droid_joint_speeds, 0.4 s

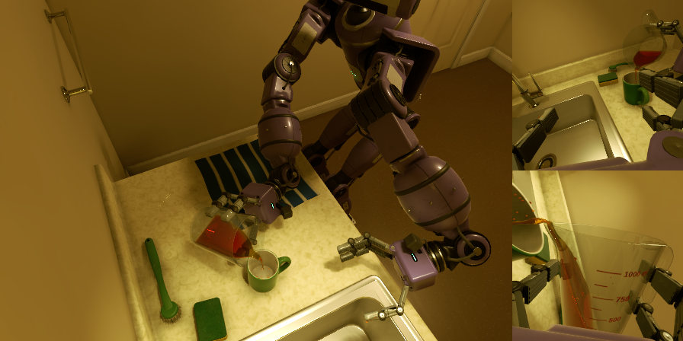R joints 127 -7 -108 41 -5 -51 -116, 748 438 153, 88 46 13, 11 -45 88, 117. L joints 140 65 123 82 120 102 -126, 554 664 173, 93 -20 -31, -21 -98 0, 128. Torso joints 379. Camera 857 833 932, -26 -56 -79, -91 42 0

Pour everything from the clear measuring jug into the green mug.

[0.01, -0.01, -0.03, -0.02, -0.02, 0.00, -0.05, 0.16, 0.00, 0.00, 0.00, 0.00, 0.00, 0.00, 0.00, 0.00, 0.000]
